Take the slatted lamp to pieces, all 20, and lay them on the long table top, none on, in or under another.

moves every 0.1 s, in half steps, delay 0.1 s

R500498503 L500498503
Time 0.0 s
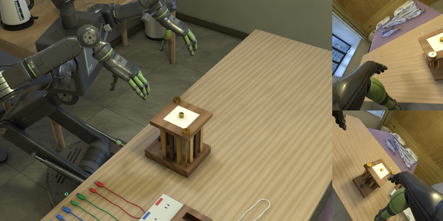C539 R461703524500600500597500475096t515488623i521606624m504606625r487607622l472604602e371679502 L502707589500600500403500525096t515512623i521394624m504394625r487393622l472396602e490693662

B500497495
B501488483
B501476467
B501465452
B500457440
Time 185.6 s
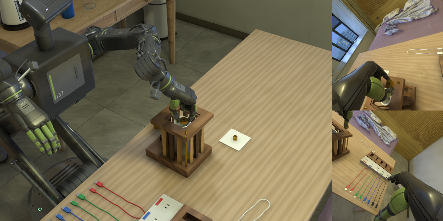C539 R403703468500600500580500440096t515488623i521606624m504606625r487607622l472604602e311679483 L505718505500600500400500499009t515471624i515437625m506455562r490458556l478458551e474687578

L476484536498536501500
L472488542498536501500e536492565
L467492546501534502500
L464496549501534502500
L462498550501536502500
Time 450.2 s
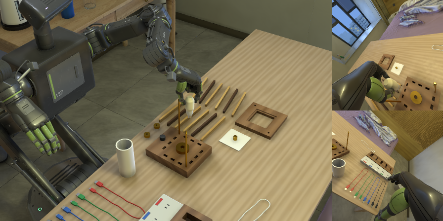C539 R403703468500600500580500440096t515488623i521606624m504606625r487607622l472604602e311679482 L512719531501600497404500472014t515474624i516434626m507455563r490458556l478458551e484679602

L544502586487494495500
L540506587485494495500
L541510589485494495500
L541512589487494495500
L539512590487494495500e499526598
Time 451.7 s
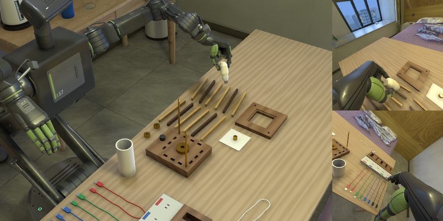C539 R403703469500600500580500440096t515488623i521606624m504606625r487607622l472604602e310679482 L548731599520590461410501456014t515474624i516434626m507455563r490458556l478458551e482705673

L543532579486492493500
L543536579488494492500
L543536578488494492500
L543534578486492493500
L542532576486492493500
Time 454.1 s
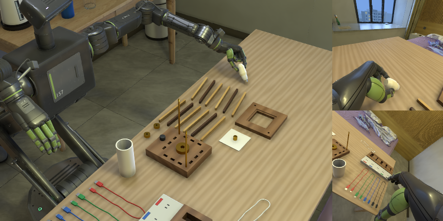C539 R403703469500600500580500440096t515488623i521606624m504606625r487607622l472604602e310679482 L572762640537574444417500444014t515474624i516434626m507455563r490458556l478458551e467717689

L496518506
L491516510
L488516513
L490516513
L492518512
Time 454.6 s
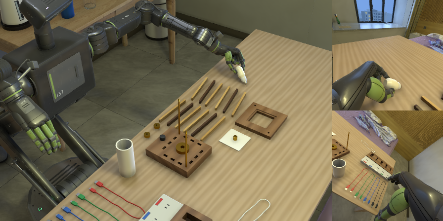C539 R403703469500600500580500440096t515488623i521606624m504606625r487607622l472604602e310679482 L571767643537574444417500444014t515474624i516434626m507455563r490458556l478458551e466717690

L493520509
L494520507
L496518506t502483495i502515495r500499500
L496512506
L496508506
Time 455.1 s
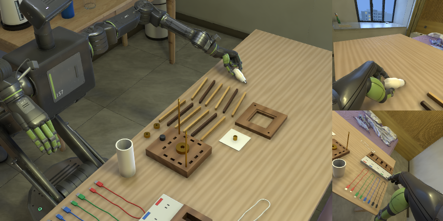C539 R403703469500600500580500440096t515488623i521606624m504606625r487607622l472604602e310679482 L569772645537574444417500444012t516473624i516436625m507455563r490457556l478458551e465718691

L497506503
L498504501
L499502498
hold
hold
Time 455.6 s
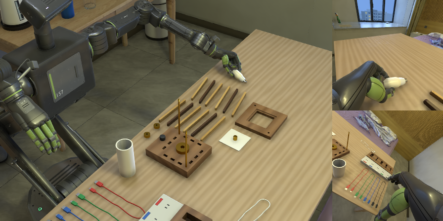C539 R403703469500600500580500440096t515488623i521606624m504606625r487607622l472604602e310679482 L569774646537574444417500444012t517473624i516436625m507455563r490457556l478458551e464718691

hold
Lt499488497i501512496
Lt499491498i501509498
Lt499493499i501507499
Lt499494499i501506499m500500501
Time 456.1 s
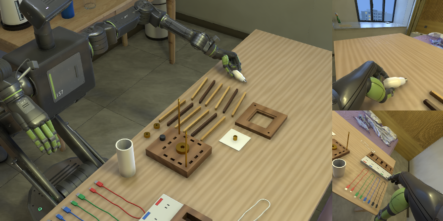C539 R403703469500600500580500440096t515488623i521606624m504606625r487607622l472604602e310679482 L569774646537574444417500444012t516473624i515436625m507455563r490457556l478458551e464718691

Lt499495499i500505498m500500502r500501501l501500501
Lt500496499m500500503r500501502l501501502
Lt500497499i500504499m500500503r500501503l501501503
Lm500501503
Lt500498500i500503500
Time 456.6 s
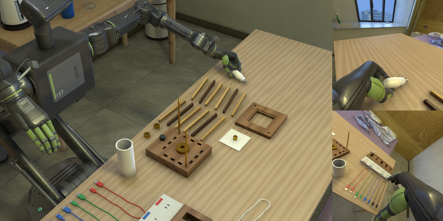C539 R403703469500600500580500440096t515488623i521606624m504606625r487607622l472604602e310679482 L569774646537574444417500444013t515474624i515435625m507456565r490458558l479459553e464718691

Lt500499500i500501500m500500499r500500499l500500499
Lt500501500i500499499
Lt500503500i500497500
Li500497500
Li500498500
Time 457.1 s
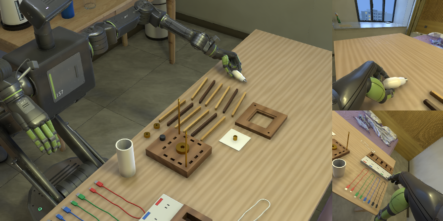C539 R403703469500600500580500440096t515488623i521606624m504606625r487607622l472604602e310679482 L569774646537574444417500444016t515475624i515433625m507456565r490458558l479459553e464718691

Li500498500m500501503r500501502l500501502
Lm500500506r500503503l501502503
Lt500502500i500496500m500500506r500503504l500501505
Lm500500502r500502503
Lt500502500m500500502r500500502l500500503
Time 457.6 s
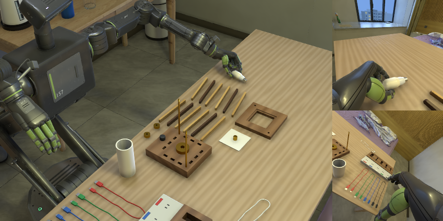C539 R403703469500600500580500440096t515488623i521606624m504606625r487607622l472604602e310679482 L569774646537574444417500444019t515477624i515429625m507456570r490461561l479461556e464718691

Lm499500503r500500502
Lt500503500i500497500l500500502
Lm500500502r500499502
hold
hold
Lr500499501
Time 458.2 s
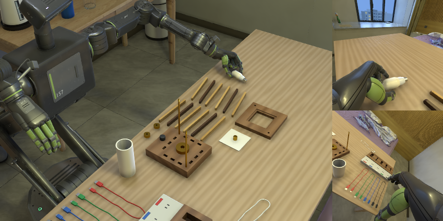C539 R403703469500600500580500440096t515488623i521606624m504606625r487607622l472604602e310679482 L569774646537574444417500444026t515481624i515424625m506457574r490460565l478461560e464718691

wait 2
L500492500t500501500i500499500
L499482498
L499470498
L499460498t500499500i500501500
L499446498t501500500
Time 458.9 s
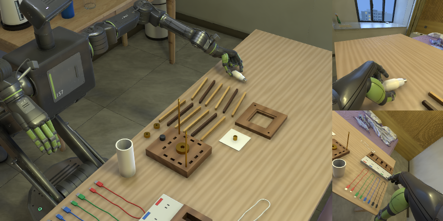C539 R403703469500600500580500440096t515488623i521606624m504606625r487607622l472604602e310679482 L569771646537574444417500444027t515482624i515424625m506457574r490460566l478461560e464718692

L499440498
L499460498
L499484498
hold
hold
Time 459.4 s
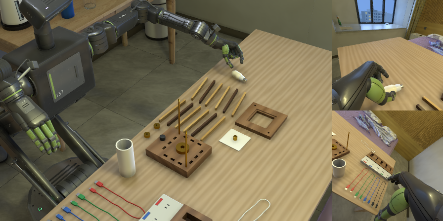C539 R403703469500600500580500440096t515488623i521606624m504606625r487607622l472604602e310679482 L568761646537574444417500444026t515482624i515425625m506457574r490460566l478461560e462717693

L492492490503508501500
L483484481507516501500t499499500i500501500
L473474470512524502500t500494499i501505499m500500499r500500499l501500499
L465466462514530503500t499500500i500501500m500500501r499500500l501500500
L462462459515532505500t500501500i500499500
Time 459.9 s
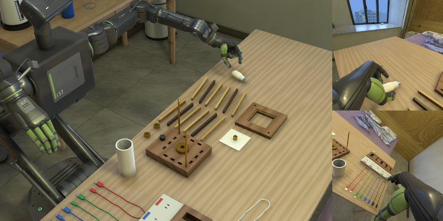C539 R403703469500600500580500440096t515488623i521606624m504606625r487607622l472604602e310679482 L565758643530577444412501453024t515480624i515426625m506457574r490460566l479461560e461717694

L461462458515532505500m500500501r500500501
L461464458515534505500
L461466458515534505500
L464464459515532505500
L463464457515534505500t500499500
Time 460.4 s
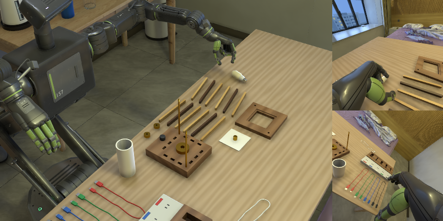C539 R403703469500600500580500440096t515488623i521606624m504606625r487607622l472604602e311679482 L553749632511586450402502483025t515481624i515425625m506457575r490460566l479461560e460717694

L461468458514534503500t500494500i500504500m500500499r500500499l500500499
L461474458515532500500t500499500i500499500r500500499l500500499
L462482459514532497500t500501500i500500501r499500500l499500500
L464488459512532493500i500499500r500500501l500500501
L461490458513532490500
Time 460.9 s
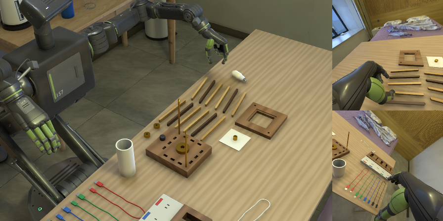C539 R403703469500600500580500440096t515488623i521606624m504606625r487607622l472604602e311679482 L543742622497592461401502513023t515479624i515425625m507457574r490460566l479461559e463716692

L462490459513532490500l501500500
L462492459513534490500
L462492459512534493500
L460492460512532493500
L460492460513532490500
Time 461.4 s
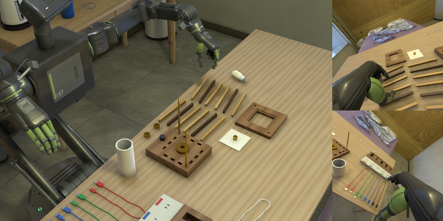C539 R403703469500600500580500440096t515488623i521606624m504606625r487607622l472604602e311679482 L532740611495597474410507543024t515481624i515426625m507457574r490460566l479461560e465715691

L460492460513532490500
L460492460512532493500
L459492458513532490500
L460492460513532490500
L460492460511532491500
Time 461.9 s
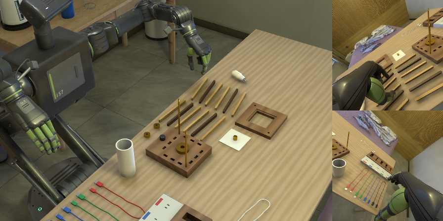C539 R403703469500600500580500440096t515488623i521606624m504606625r487607622l472604602e311679482 L521738601498599488428507569024t515481624i515426625m507457574r490460566l479461560e469714688

L460492460512532493500
Re502500499 L459494458514532492500e524484475
L459494458513534490500
L460494460511532489500
L457500459509532490500
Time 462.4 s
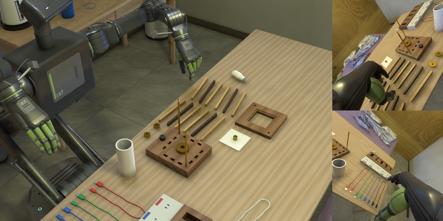C539 R403703469500600500580500440096t515488623i521606624m504606625r487607622l472604602e311679482 L510736591505600500453503588024t515481624i515426625m507457574r490460566l479461560e476711682

L458504457506532489500
L458510455503532486500
L458512455500532485500
L456512455498534486500
L458512455498534486500
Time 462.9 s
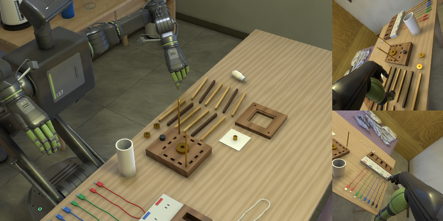C539 R403703469500600500580500440096t515488623i521606624m504606625r487607622l472604602e311679482 L499738579518598501482502598024t515481624i515426625m507457574r490460566l479461560e481709675

L458514457500532485500e517490473
L457514457500532485500
L457514457498532486500
L457516457499532487500
L460514456500532485500
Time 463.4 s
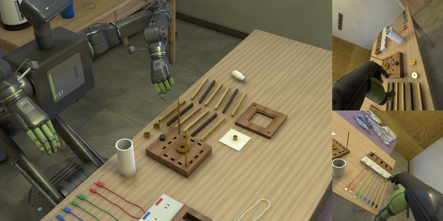C539 R403703469500600500580500440096t515488623i521606624m504606625r487607622l472604602e311679482 L488742567531595494513502599024t515481624i515426625m507457574r490460566l479461560e486707668

L466518449498532486500
L476526441497528488500
L488532429498524490500e527500433
L498538421496520491500
L514542423495514493500
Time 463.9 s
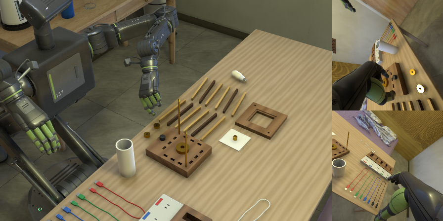C539 R403703469500600500580500440096t515488623i521606624m504606625r487607622l472604602e311680482 L480748551540590483540500592024t515481624i515426625m507457574r490460566l479461560e493707653

L525544434496510495500
L525540455
L519534477
L510520494
hold
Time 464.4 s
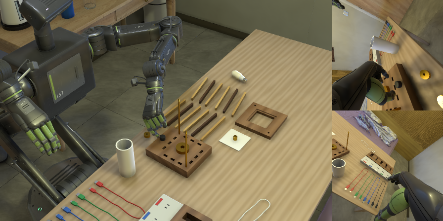C539 R403703468500600500580500440096t515488623i521606624m504606625r487607622l472604602e311680483 L485759536541588478547500588024t515481624i515426625m507457574r490460566l479461560e496712639

hold
hold
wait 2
L500498506
hold
hold
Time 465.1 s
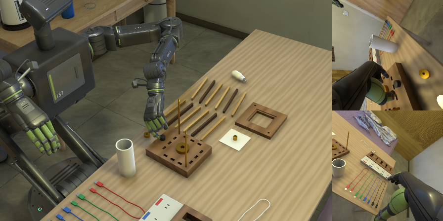C539 R403703468500600500580500440096t515488623i521606624m504606625r487607622l472604602e311680483 L485760536541588478547500588024t515481624i515426625m507457574r490460566l479461560e496713640

hold
L500510500t500497500i500503500r500500499
L500520500t501490499i501510499m500500498r500500497l500500498
L501524502t500497500i500503500m499500500r500500499l500500499
L501522502t501489498i501510498m500500498r500500498l500500498
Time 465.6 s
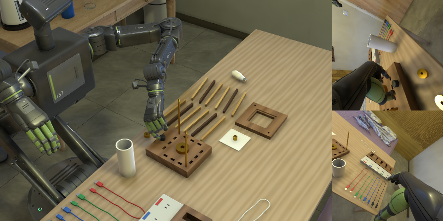C539 R403703468500600500580500440096t515488623i521606624m504606625r487607622l472604602e311680483 L485762536541588478547500588019t515477624i516430625m507457573r490460565l479461559e496714640

L501518502t500499500i500502500m500500501r500500501l500500501
L500512500t501489497i501511497m500500499r500500499l500500499
Lt499505501i499495501m500500502r500500502l500500502
Lt499506502l500500501
Lt499502501i499498501
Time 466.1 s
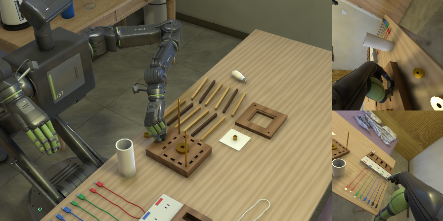C539 R403703468500600500580500440096t515488623i521606624m504606625r487607622l472604602e311680482 L485766536542588478547500588009t516471623i516437624m506457573r490460565l479461558e497716640

L501500502t501487497i501512497m500500498r500500498l500500498
Lt502475492i503524492m500500497r500500497l501500497
Lt500500501i500501501m500500501r500500501l500500501
Lt501494499i501503499m500500501r500500501l500500501
Lt502484495i503514495m500499498r500499498l500499499
Lt503474490i504523490m500500497r500500497
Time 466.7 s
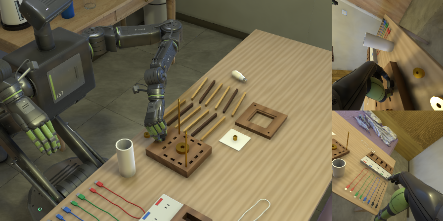C539 R403703468500600500580500440096t515488623i521606624m504606625r487607622l472604602e311680483 L485767536541588478547500588008t515470624i516437625m506457573r490460565l479461559e497716640

Lm500500497r500500497l501499497
Lt503475491i503523491m500500497r500500497l501499498
L498498501m500500497l500499498
Lm500500497r500500497l500500498
Lm500500497r500500497l500500498
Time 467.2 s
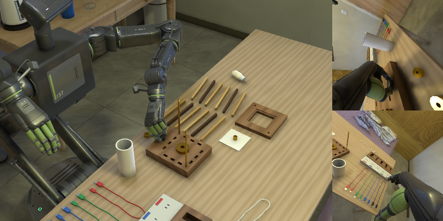C539 R403703468500600500580500440096t515488623i521606624m504606625r487607622l472604602e311680482 L486767536541588478547500588006t515468624i517438624m507456568r490459561l479459555e497716640

hold
Lt503475490m500500497r500499498l500499498
hold
L497498499
Lm500499499r499499499l500500499
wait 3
L500496500
